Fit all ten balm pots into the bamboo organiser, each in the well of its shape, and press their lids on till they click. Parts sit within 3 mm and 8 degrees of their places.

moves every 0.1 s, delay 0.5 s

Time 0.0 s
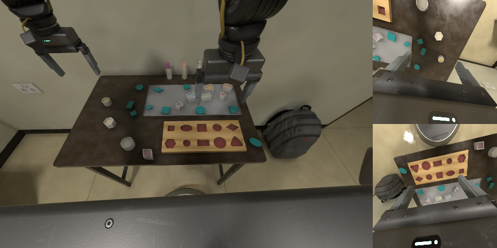C556 R522568315500600500400500495110e584497318 L409572350500600500400500495110e382500295

hold
R500498500 L500498500
R500492500e500493500 L500492500e500493500
R500485500e500485500 L500485500e500485500
R500478499e500479500 L500478499e500479500
R500473499e500475498 L500473499e501476499
R500474500e500475498 L500473500e501476499
R501477500e500477499 L500477500e501477500
R501479500e500479500 L500480500e500479500
R500480500e500480500 L500480500e500480500
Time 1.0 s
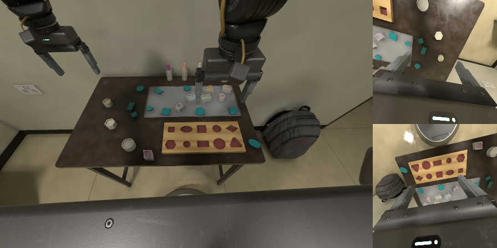C556 R522568315500600500400500495110e584498318 L409572350500600500400500495110e382500295

R500480500e500480500 L500479500e500480500
R500480500e500480501 L500480500e500480500
R500480500e500480501 L501480500e500479500
R500479500e500479500 L500479500e500479500
R500480500e500479500 L500479500e500479500
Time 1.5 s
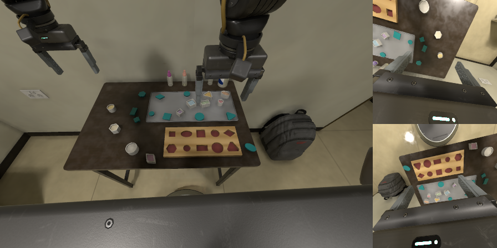C556 R523566315500600500400500495110e584497317 L409570350500600500400500495110e382500295

R500483499e500481502 L500483500e498481501
R500490499e500488503 L500490499e498487501
L500497500
hold
hold
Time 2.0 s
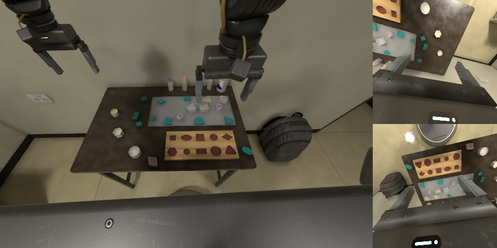C556 R522566315500600500400500495110e584497317 L409570350500600500400500495110e382500295

hold
hold
B500500496
B500500486
B500500470
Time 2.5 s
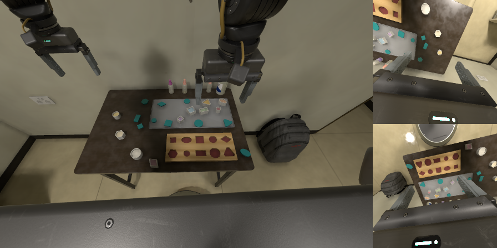C556 R522568315500600500400500495110e584497318 L409572350500600500400500495110e382500295

L502499501 B500500454
R504500500 L504499501 B500500442
B500500433
L502499500 B500500428
B500500428
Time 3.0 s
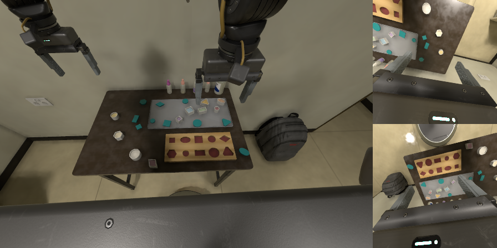C556 R522568315500600500400500495110e583497319 L409572350500600500400500495110e382500294

B500500430
B500500437
B500500447
B500500460
B500500475
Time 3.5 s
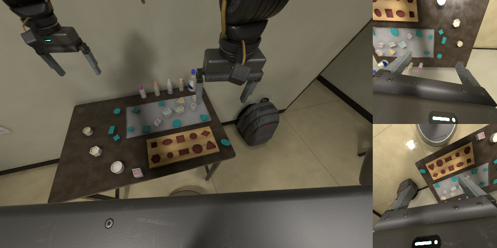C556 R523568315500600500400500495110e581497320 L409572350500600500400500495110e380499292

R498500500 L498500498 B502500490
R497500500 L497500498 B513500499
B527500501
B538500501
B538500501
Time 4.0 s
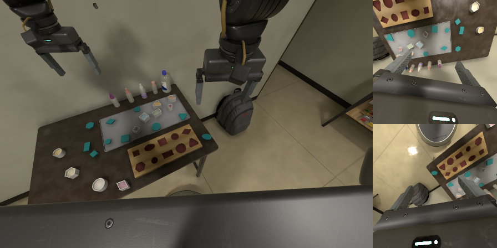C556 R523568315500600500400500495110e583497318 L409572350500600500400500495110e381499294

B527500500
B511500501
B501500508
B499500520
L499496488 B499500532
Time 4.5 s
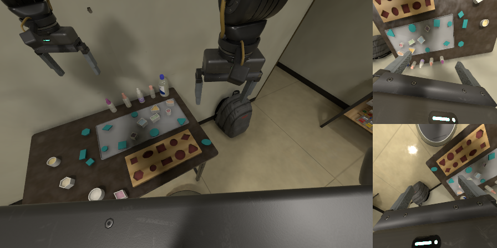C556 R522568315500600500400500495110e584497316 L409572350500600500400500495110e382499293

R498499498 L498500498 B499500543
R498503509 B500500552
L499506510 B501500561
B501500568
L498497494 B500500574
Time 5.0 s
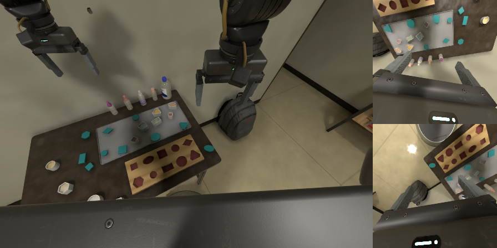C556 R522568314500600500400500494110e585497316 L409571349500600500400500495110e381499295

R498497493 B499500579
B499500581
B500500581
L501501503 B500500579
B500500576
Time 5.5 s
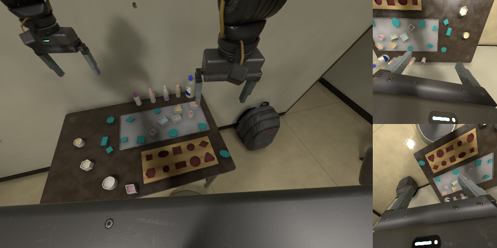C556 R522569315500600499400500495110e586497314 L409572349500600499400500495110e383499297

B500500572
B500500566
B500500558
L502500501 B500500548
B500500537
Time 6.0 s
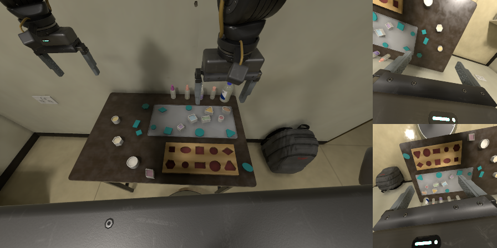C556 R522568315500600500400500495110e584497317 L408572350500600500400500495110e381499294

R502500500 L503500501 B500500526
B500500515
R502500499 L502499500
hold
hold
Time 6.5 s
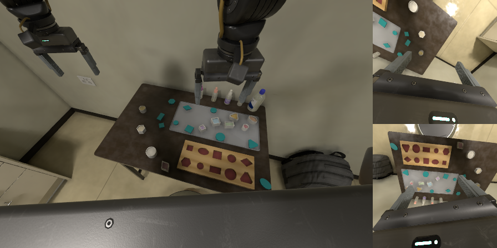C556 R522568315500600500400500495110e585497317 L409572350500600500400500495110e383500296

hold
hold
hold
R508508504500508500460e508498496
R516517509500515500460e516497493
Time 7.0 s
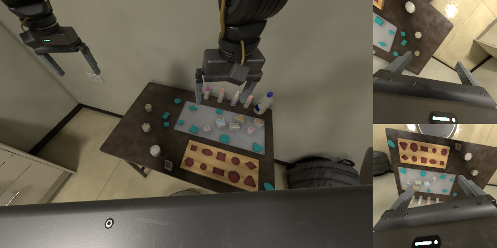C556 R522568315500600500400500495110e584497318 L409572350500600500400500495110e382499295

R523522513500519500460e521497492
R524523514500519500463e520498492
R524524514500519500500e519499492
R524525513500519500500e519505495
R524525514500520500500e520513501
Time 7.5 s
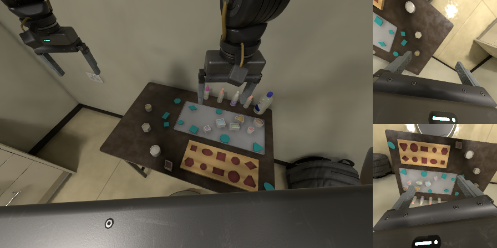C556 R525570316500600500400500502098e586497318 L409572350500600500400500495110e382499295

R524525514501519500500e518512501
R525525515501519500500e516509499
R524524514500519500500e516512500
R524524514500519500500e518517502
R523525513500519500500
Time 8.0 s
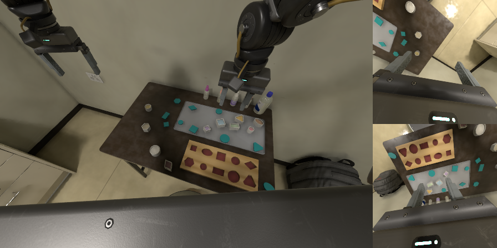C556 R537583323500600499406500535053e595497314 L409572350500600500400500495110e382499295

R524525514501519500500
R524525514501519500500
R524525514500519500500
R524525514500519500500
R524525514500519500500
